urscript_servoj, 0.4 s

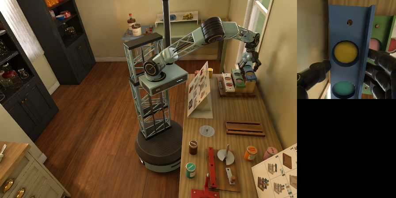R joints -29 52 57 92 -54 57 -130, 381 686 193, 7 12 -99, -61 -78 -14, 64, tips 0 -44 175, 30 44 178, 0 44 178, -30 44 178. Torso joints 580. Base. Camera 1201 -567 1084, -71 29 -64, 47 87 -12
servoj([-0.5102, 0.9004, 0.9928, 1.6142, -0.9369, 0.9978, -2.2657])
rq_move(148)
set_thumb([0.000, -0.044, 0.175])
set_index([0.030, 0.044, 0.178])
set_middle([0.000, 0.044, 0.178])
set_ring([-0.030, 0.044, 0.178])
set_torso([0.580])
set_base([0.000, 0.000, 0.0000])

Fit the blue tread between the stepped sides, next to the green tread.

servoj([-0.5217, 0.9150, 0.9809, 1.6077, -0.9463, 0.9886, -2.2602])
rq_move(173)
set_thumb([0.000, -0.019, 0.169])
set_index([0.030, 0.029, 0.176])
set_middle([0.000, 0.029, 0.176])
set_ring([-0.030, 0.029, 0.176])
